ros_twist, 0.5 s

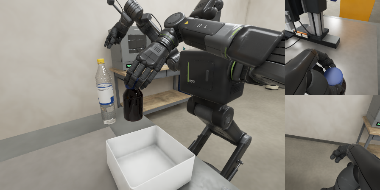R 438 -328 388, 52 -13 -84, -15 -99 6, 71, tips 15 4 124, 24 89 125, 6 89 125, -10 40 66, -21 39 59. L 490 54 278, 37 -44 -82, -76 -65 0, 38, tips 15 -23 124, 22 -76 126, 4 -77 125, -13 -69 122, -27 -71 109. Camera 679 447 384, -46 -82 -35, -86 51 -5

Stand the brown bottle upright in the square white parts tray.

right_twist: {linear: {x: 0.001, y: 0.002, z: 0.000}, angular: {x: 0.00, y: 0.00, z: 0.00}}
right_gripper: {position: 0.070}
right_thumb: {thumb_x: 0.000, thumb_y: 0.000, thumb_z: 0.000}
right_index: {index_x: 0.000, index_y: 0.000, index_z: 0.000}
right_middle: {middle_x: 0.000, middle_y: 0.000, middle_z: 0.000}
right_ring: {ring_x: 0.000, ring_y: 0.000, ring_z: 0.000}
right_little: {little_x: 0.000, little_y: 0.000, little_z: 0.000}
left_twist: {linear: {x: 0.042, y: 0.187, z: -0.022}, angular: {x: 0.00, y: -0.01, z: 0.26}}
left_gripper: {position: 0.023}
left_thumb: {thumb_x: 0.000, thumb_y: 0.000, thumb_z: 0.000}
left_index: {index_x: 0.000, index_y: 0.000, index_z: 0.000}
left_middle: {middle_x: 0.000, middle_y: 0.000, middle_z: 0.000}
left_ring: {ring_x: 0.000, ring_y: 0.000, ring_z: 0.000}
left_little: {little_x: 0.000, little_y: 0.000, little_z: 0.000}
